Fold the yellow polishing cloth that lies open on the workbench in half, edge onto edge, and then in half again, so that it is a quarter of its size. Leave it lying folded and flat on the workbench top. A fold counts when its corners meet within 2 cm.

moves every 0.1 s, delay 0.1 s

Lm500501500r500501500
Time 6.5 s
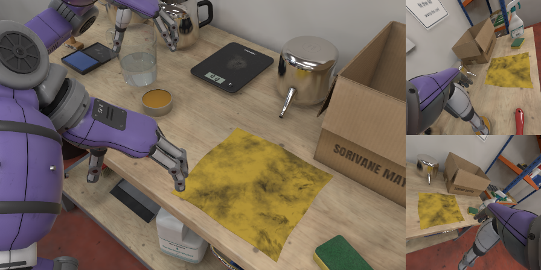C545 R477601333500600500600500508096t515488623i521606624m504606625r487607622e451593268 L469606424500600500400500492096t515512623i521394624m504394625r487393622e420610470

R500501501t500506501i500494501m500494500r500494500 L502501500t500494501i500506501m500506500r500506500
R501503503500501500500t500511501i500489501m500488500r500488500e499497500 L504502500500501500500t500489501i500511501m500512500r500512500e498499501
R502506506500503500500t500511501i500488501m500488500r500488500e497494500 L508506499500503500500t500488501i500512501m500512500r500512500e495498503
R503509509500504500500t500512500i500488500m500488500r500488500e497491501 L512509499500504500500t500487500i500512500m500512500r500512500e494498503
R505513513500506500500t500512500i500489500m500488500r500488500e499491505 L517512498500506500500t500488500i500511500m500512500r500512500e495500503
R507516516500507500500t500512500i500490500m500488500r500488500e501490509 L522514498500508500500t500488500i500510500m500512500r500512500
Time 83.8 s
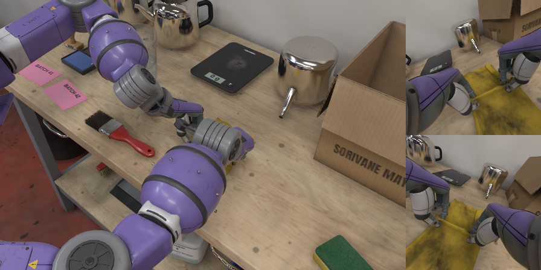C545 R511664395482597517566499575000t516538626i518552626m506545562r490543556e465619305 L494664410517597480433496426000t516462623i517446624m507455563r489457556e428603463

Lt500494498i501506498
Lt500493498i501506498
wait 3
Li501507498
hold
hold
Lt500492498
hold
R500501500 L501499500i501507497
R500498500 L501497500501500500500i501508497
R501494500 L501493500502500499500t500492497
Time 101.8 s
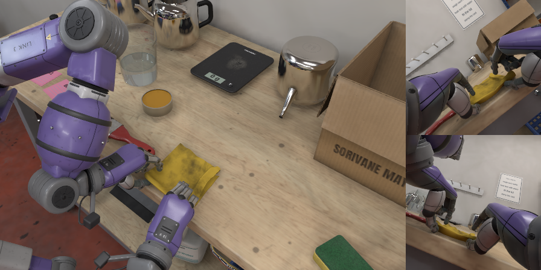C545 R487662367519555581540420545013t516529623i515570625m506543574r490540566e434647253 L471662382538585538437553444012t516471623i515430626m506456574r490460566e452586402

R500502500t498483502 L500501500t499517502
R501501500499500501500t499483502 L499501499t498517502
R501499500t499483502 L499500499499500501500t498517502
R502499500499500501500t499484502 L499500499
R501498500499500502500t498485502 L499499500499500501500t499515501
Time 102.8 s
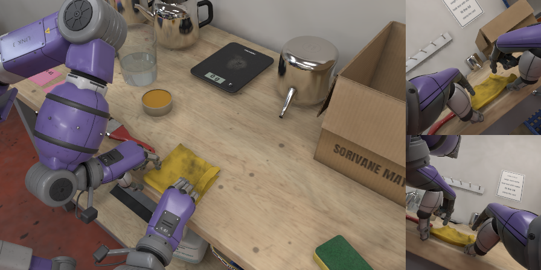C545 R487658366517560578544424549027t514514625i515570625m506543574r490540566e435642251 L470659381535588532435548441028t514487625i515430626m506456574r490460566e450583406

R496492495493501505500t500505500 L497491496495501502500
R497492496492501505500t501510499 L497492497495501502500e494490510
R497491498491501505500t501509499 L498491498494500502500t500498500
R497490498491501506500t501506499 L499490499494500503500
R497488498490501506500e509462500 L499489498494500503500
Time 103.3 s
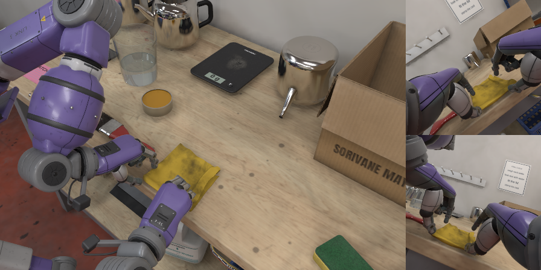C545 R485655364513570570550434556020t515521625i515570625m506543574r490540566e437633249 L469655379533591525433541438018t515476625i515430626m506456574r490460566e448579411

R498489499489501507500 L499490499494500504500
R499490499490501506500 L499491499494499503500
R499493500492501505500 L500493500495499502500
R500495500495500503500 L500496500
L500499500499500501500
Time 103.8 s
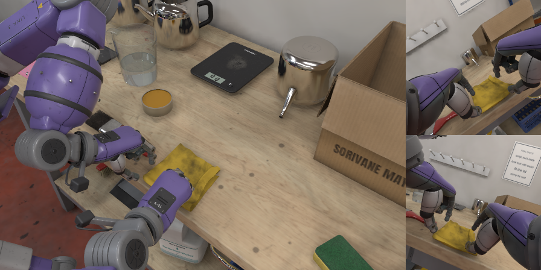C545 R484650363506582558557450565018t515524624i515570625m506543574r490540566e441617250 L468651379528595515431531434017t515476625i515430626m506456574r490460566e446576418

L500500500
hold
hold
R502500500500500499500
R504500501500499498500
R507500502500497497500
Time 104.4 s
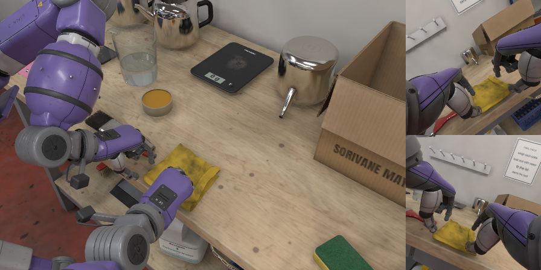C545 R485650363506583556557451566018t515524624i515570625m506543574r490540566e442614251 L468650379527595514431530434017t515476625i515430626m506456574r490460566e445576419

R510500503501495496500
R512500505501494495500
R513500507502494495500e512456520
R517500506502494494500 Le500499500
R523499504502493491500
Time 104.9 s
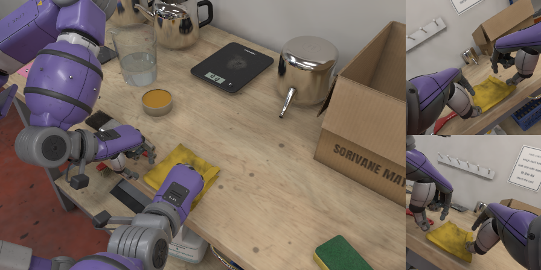C545 R491649366507580559545444570018t515524624i515570625m506543574r490540566e447597260 L468650378527595514431530434017t515476625i515430626m506456574r490460566e445575418

R525503505501491490500
R524500509502490489500e515495526 L500497500
R524502511502489489500e516507523
R524502512502489490500e516513521
R523502513502489490500
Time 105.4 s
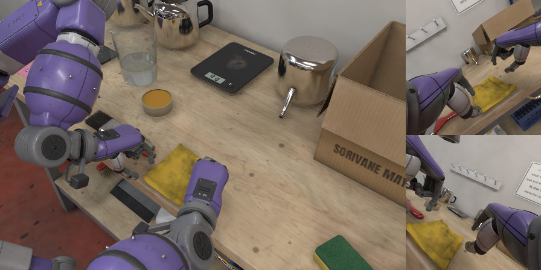C545 R504650371511577563521436574018t515524624i515570625m506543574r490540566e454593274 L468650379527595515431530434017t515476625i515430626m506456574r490460566e445576419

R522502513502490489500e515517523
R521504514502490489500
R521505514503490489500 L500500500
R521506515503489489500
R521510514502490490500
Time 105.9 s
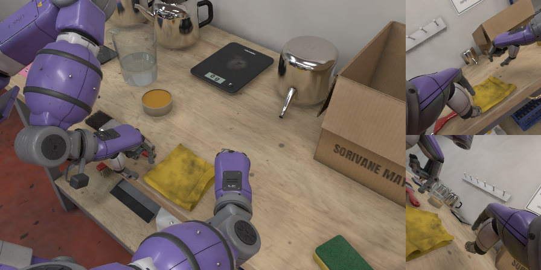C545 R515652378512572569494431573018t515524624i515570625m506543574r490540566e462602288 L468650379527595514431530434017t515476625i515430626m506456574r490460566e445576419

R520510514502491490500
R517509514502492491500
R514508512502493492500
R511506510502494494500
R508505507501496495500
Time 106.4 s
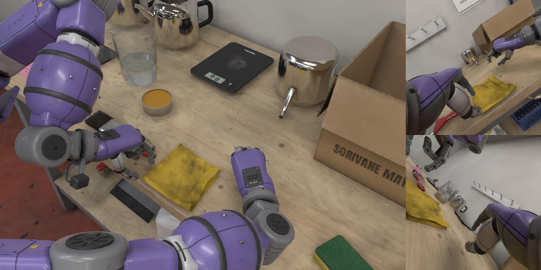C545 R523656384512568573474432568018t515524624i515570625m506543574r490540566e465612302 L468650379527595514431530434017t515476625i515430626m506456574r490460566e445576419

R505503505501498497500
R503502503500499498500
R501501502500499499500
hold
R500500500
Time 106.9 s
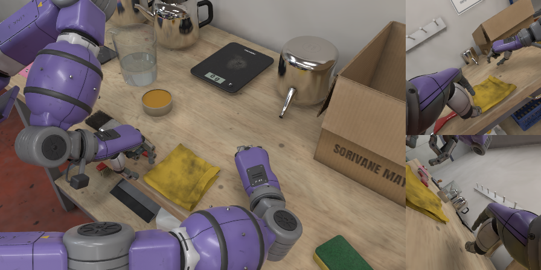C545 R525657386512567574469432566018t515524624i515570625m506543574r490540566e465619310 L468650379527595514431530434017t515476625i515430626m506456574r490460566e445576419

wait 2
R500500500499501501500t500498500i500502500
R499500500498501502500t500495500i500505500
R498499500497502504500
R497498500496502506500
R495498501495503508500
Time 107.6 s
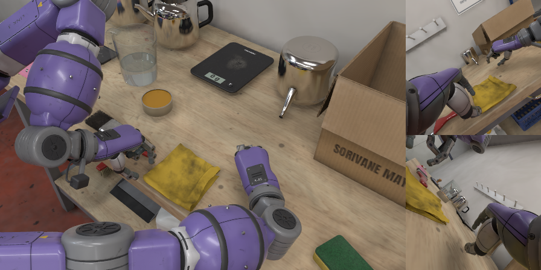C545 R524657386511569571473433569024t515519624i515574625m506543574r490540566e466616308 L468650379527595514431530434017t515476625i515430626m506456574r490460566e445576419

R494499501493503509500
R493499500492504511500
R493498500491505512500
R493497500490506513500e498481496
R492497501489505514500 Le501499499
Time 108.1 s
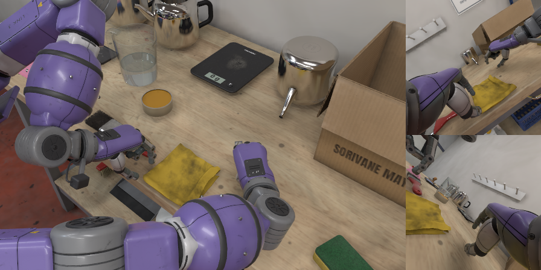C545 R521657386503578562488438578025t515519624i515575625m506543574r490540566e465608306 L468650379527595514431530434017t515476625i515430626m506456574r490460566e445576419

R492498501489505515500
R491503500489505515500
R493496501490505513500e497485505
R493499501490505513500
R494499501490505513500
